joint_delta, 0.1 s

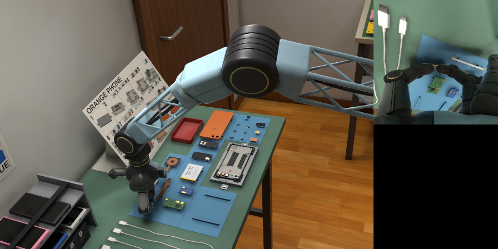R joints -12 67 -16 69 19 46 66, 891 40 16, 1 -2 -100, 27 -96 2, 5, tips 0 -16 158, 30 121 160, 0 12 160, -30 120 160. Torso joints 606. Camera 310 883 1034, 36 -73 -59, -93 -36 -12

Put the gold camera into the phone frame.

R504463496554503485499495t500502498i500495504m500498499r500495504
